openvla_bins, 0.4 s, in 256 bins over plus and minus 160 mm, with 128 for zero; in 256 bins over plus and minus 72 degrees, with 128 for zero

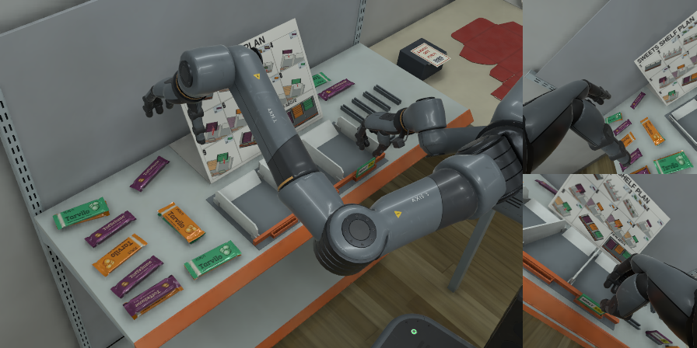R 281 -67 1578, -8 64 77, -68 -60 42, 21, tips 16 28 123, 25 66 124, 6 65 124, -13 41 66. L -154 -102 1183, -4 68 73, 66 57 -50, 96, tips 17 13 122, 29 -106 123, 6 -107 125, -18 -107 121. Base. Camera 1194, 3 -69 -73

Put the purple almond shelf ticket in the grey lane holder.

128 128 128 128 128 128 54 128 128 128 128 128 128 128 128 128 128 128 128 128 128 128 128 128 128 255 128 128 128 128 128 128 128 128 128 128 128 128 130 128 134
